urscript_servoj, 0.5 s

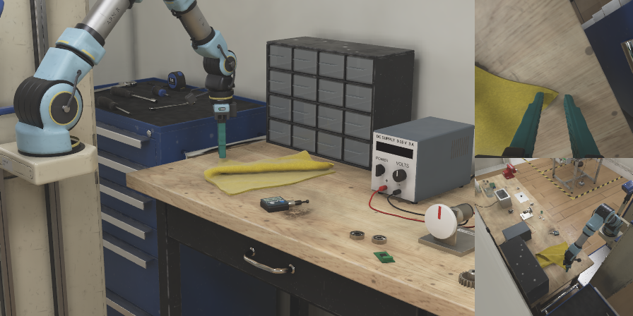R joints -5 38 0 105 0 36 40, 684 -89 928, 1 0 -100, 59 81 0, 30. Torso joints 723. Camera -634 -1681 1501, 63 73 -28, 76 -65 -1
servoj([-0.0847, 0.6641, -0.0063, 1.8396, 0.0009, 0.6292, 0.7045])
rq_move(158)
set_torso([0.723])

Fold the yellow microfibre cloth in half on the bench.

servoj([-0.0843, 0.6949, -0.0062, 1.8422, 0.0013, 0.5936, 0.7038])
